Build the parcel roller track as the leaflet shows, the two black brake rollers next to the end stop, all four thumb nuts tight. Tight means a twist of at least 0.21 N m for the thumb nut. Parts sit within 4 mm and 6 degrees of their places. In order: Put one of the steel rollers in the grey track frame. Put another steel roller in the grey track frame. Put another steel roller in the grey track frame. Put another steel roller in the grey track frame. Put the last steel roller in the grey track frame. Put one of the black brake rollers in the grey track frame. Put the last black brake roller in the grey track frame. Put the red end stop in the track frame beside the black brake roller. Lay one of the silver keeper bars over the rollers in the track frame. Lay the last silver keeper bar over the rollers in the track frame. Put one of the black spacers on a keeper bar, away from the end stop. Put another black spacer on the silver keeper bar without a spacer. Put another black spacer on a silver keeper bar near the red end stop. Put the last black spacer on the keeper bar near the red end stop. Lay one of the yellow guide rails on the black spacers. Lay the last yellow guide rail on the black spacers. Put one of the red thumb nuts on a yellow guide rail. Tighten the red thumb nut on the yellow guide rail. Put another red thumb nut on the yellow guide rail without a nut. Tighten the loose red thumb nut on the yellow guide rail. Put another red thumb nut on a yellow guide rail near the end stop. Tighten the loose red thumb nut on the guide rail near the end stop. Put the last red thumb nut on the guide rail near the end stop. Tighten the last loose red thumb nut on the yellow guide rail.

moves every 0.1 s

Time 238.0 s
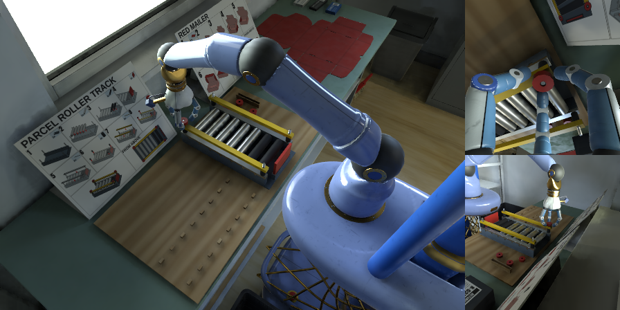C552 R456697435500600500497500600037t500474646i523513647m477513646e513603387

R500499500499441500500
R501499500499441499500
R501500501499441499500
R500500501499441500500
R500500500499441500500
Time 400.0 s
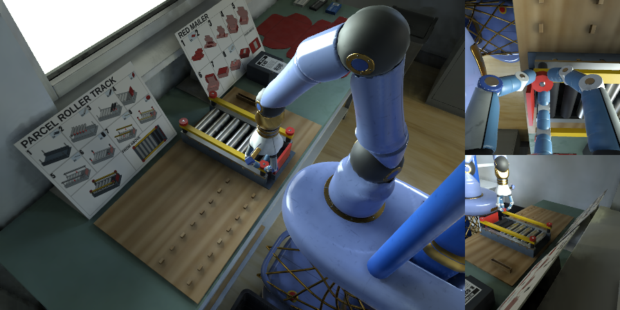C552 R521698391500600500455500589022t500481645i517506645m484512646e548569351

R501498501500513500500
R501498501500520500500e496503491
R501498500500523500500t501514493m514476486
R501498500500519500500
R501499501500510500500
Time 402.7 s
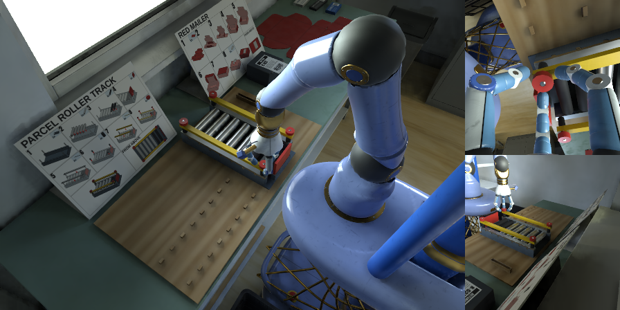C552 R521698391500600500486500599039t500472646i524513647m476514646e546571348

hold
R500487500t500494500i505503500m495503500
R500473500t500488500i510506500m490505500
R501462500t500484500i514509500m486508500e539488494
R500458500t500483500i516510500m484509500e537491488
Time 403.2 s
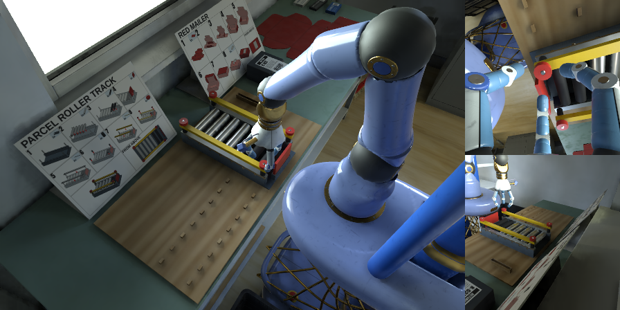C552 R521688391499600500486500599059t500461647i532518647m468519646e557567347

R500455500500501499500t500483500i516510500m484509500e527498475
R500453500t500484500i515508500m485508500e516504465
R500458499e509506468
R500468499e505505478
R500482500
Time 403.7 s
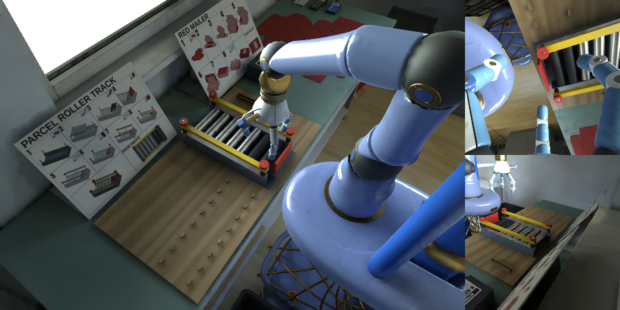C552 R521666391499600500487500599102t500441647i551529647m449529647e566568333

R500493500
hold
hold
hold
hold
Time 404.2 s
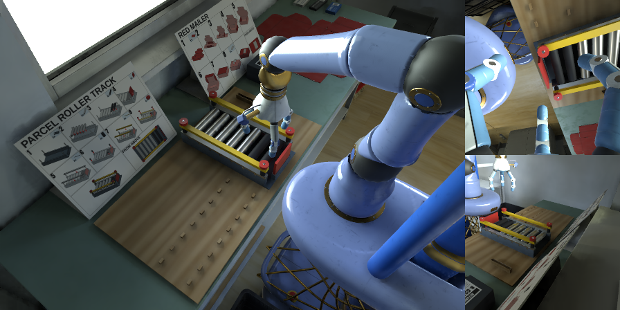C552 R521665391500600500487500599103t500440647i551529647m448529647e566568332

hold
hold
hold
hold
hold
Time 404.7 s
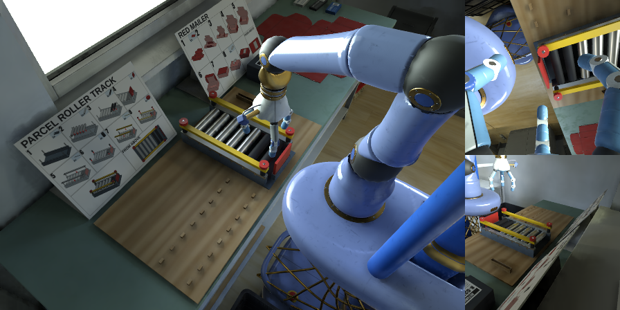C552 R521665391500600500487500599103t500440647i551529647m448529647e566568332

done
